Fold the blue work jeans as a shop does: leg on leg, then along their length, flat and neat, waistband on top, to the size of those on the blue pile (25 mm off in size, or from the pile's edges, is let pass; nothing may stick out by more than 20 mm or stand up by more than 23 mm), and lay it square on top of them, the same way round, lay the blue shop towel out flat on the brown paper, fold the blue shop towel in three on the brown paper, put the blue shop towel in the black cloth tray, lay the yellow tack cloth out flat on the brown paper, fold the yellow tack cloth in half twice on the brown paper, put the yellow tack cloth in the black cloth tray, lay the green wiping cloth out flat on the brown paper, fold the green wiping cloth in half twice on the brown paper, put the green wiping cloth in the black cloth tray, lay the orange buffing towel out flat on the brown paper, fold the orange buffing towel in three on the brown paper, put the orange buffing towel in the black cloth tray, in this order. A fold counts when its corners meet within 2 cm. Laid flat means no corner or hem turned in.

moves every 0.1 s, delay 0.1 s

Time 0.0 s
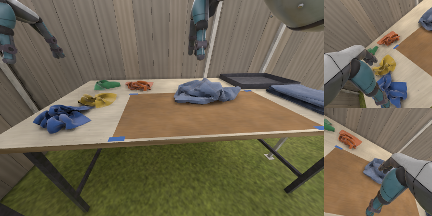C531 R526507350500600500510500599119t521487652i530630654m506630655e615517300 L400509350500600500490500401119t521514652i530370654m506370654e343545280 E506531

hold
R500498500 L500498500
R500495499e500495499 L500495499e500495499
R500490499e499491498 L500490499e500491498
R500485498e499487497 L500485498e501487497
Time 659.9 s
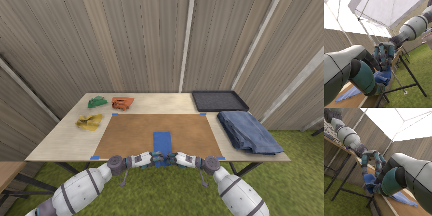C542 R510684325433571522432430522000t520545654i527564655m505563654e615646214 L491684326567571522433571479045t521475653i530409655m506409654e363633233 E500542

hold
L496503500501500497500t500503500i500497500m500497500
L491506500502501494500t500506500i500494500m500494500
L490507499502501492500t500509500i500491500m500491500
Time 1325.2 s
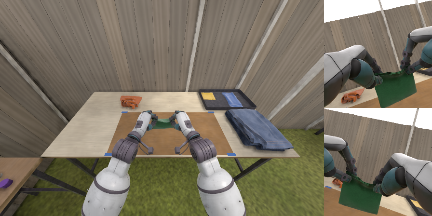C542 R514624362461565565500430571000t520546654i530563655m506566653e574663216 L487624362539565565500571429000t521452653i531433655m506431654e422663218 E500542

B509463500
B509462500
B510461500
B510461499
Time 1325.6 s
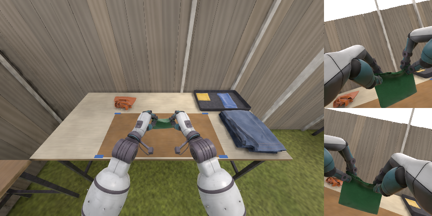C542 R514624362461565565500430571000t520546654i530563655m506566653e574663216 L487624362539565565500571429000t521452653i531433655m506431654e422663218 E500542

B510460499
B510460500
B510460500
B510460500
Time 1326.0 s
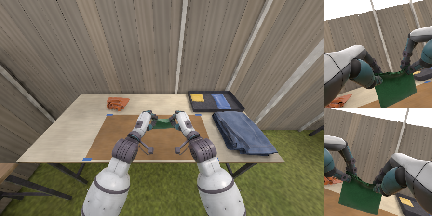C542 R514624362461565565500430571000t520546654i530563655m506566653e574663216 L487624362539565565500571429000t521452653i531433655m506431654e422663218 E500542

B510460500
B510460500
B510460500
B509460500
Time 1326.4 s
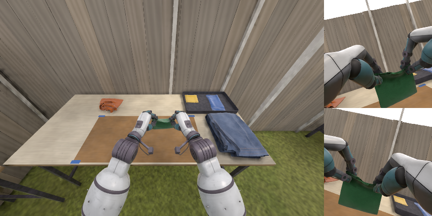C542 R514624362461565565500430571000t520546654i530563655m506566653e574663216 L487624362539565565500571429000t521452653i531433655m506431654e422663218 E500542

B509460500
B510461500
B510462500
B509462500
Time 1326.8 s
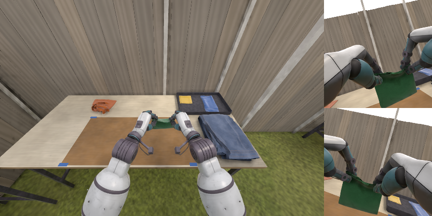C542 R513624362461565565500429571000t520546654i530563655m506566653e574663216 L487624362539565565500571429000t521452653i531433655m506431654e422663218 E500542

B509463500
B509464500
B509465500
B508466500
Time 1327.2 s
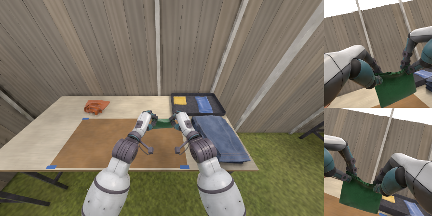C542 R513624362461565565500429571000t520546654i530563655m506566653e574663216 L487624362539565565500571429000t521452653i531433655m506431654e422663218 E500542

B508468500
B508469500
B507470500
B507471500
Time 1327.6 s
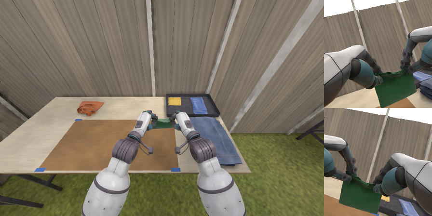C542 R513624362461565565500430571000t520546654i530563655m506566653e574663216 L487624362539565565500571429000t521452653i531433655m506431654e422663218 E500542

B507473500
B506474500
B506476500
B506478500
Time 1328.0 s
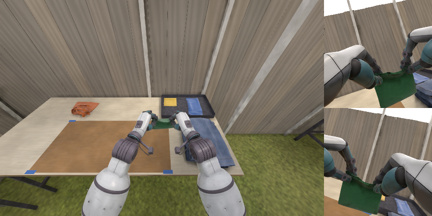C542 R513624362461565565500430571000t520546654i530563655m506566653e574663216 L487624362539565565500571429000t521452653i531433655m506431654e422663218 E500542

B505480500
B504481500
B504483500
B504485500
